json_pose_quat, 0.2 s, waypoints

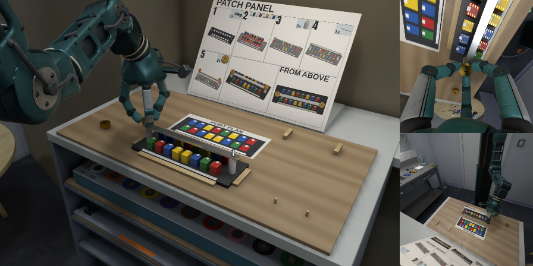R 530 -95 77, 0 1 -100, -77 63 0, 24, tips 0 -22 152, 17 10 152, -17 10 152. Base. Camera -178 -289 464, 86 9 -51, 10 -99 0
{"arm": {"position": [0.530, -0.095, 0.077], "rotation": [0.003, -0.429, 0.903, 0.002], "gripper": 0.024, "thumb": [0.000, -0.022, 0.152], "index": [0.017, 0.010, 0.152], "middle": [-0.017, 0.010, 0.152]}, "base": [0.000, 0.000, 0.000]}

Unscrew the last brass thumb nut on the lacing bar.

{"arm": {"position": [0.530, -0.095, 0.078], "rotation": [0.003, -0.202, 0.979, 0.001], "gripper": 0.032, "thumb": [0.000, -0.027, 0.152], "index": [0.021, 0.013, 0.152], "middle": [-0.022, 0.013, 0.152]}, "base": [0.000, 0.000, -0.001]}
